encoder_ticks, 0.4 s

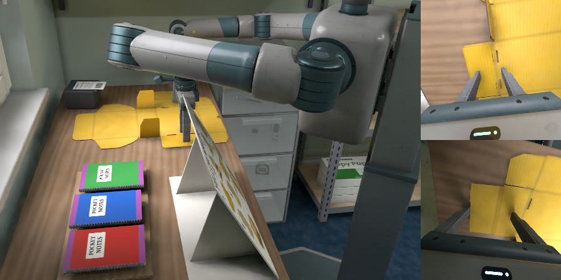R joints 74 37 -79 70 -99 82 -6, 736 -295 796, 5 10 -99, -61 79 5, 114. L joints 94 10 -113 101 -90 68 -52, 528 -22 797, -1 2 -100, 61 -79 -2, 58. Torso joints 657. Base. Camera -85 1063 1492, 37 -78 -50, -90 -44 3
2893,2470,1149,2849,921,2976,1985,114,3116,2160,760,3199,1022,2825,1460,58,657,0,0,2048

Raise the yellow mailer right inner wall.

2840,2558,1247,2898,1048,2880,1929,112,3110,2164,756,3205,1004,2811,1468,56,657,0,0,2048
